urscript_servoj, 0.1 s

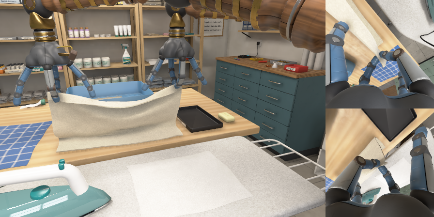R joints -21 97 -91 42 95 -94 -117, 710 311 210, 1 0 -100, -100 1 -1, 0, tips 0 -12 175, 124 0 174, 0 8 172, -127 0 173. L joints 14 109 113 55 -118 -82 -64, 711 742 210, 1 0 -100, -100 0 -1, 2, tips 0 11 176, 115 0 177, 2 -11 174, -116 0 177. Torso joints 304. Camera -67 622 424, 89 -29 -35, -32 -95 -2
servoj([-0.3704, 1.6993, -1.5855, 0.7286, 1.6602, -1.6468, -2.0340]) # right
rq_move(255) # right
set_thumb([0.000, -0.012, 0.175]) # right
set_index([0.124, 0.000, 0.174]) # right
set_middle([0.000, 0.008, 0.172]) # right
set_ring([-0.127, 0.000, 0.173]) # right
servoj([0.2506, 1.8959, 1.9725, 0.9599, -2.0582, -1.4391, -1.1160]) # left
rq_move(253) # left
set_thumb([0.000, 0.011, 0.176]) # left
set_index([0.115, 0.000, 0.177]) # left
set_middle([0.002, -0.011, 0.174]) # left
set_ring([-0.116, 0.000, 0.177]) # left
set_torso([0.304])

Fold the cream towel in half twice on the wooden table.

servoj([-0.3614, 1.7492, -1.5708, 0.7682, 1.6925, -1.6921, -2.0006]) # right
set_thumb([0.000, 0.002, 0.166]) # right
set_index([0.129, 0.000, 0.171]) # right
set_middle([0.000, -0.010, 0.160]) # right
set_ring([-0.130, 0.000, 0.171]) # right
servoj([0.2446, 1.9503, 1.9487, 0.9838, -2.0890, -1.4866, -1.1349]) # left
rq_move(255) # left
set_thumb([0.000, -0.004, 0.165]) # left
set_middle([0.000, 0.010, 0.160]) # left
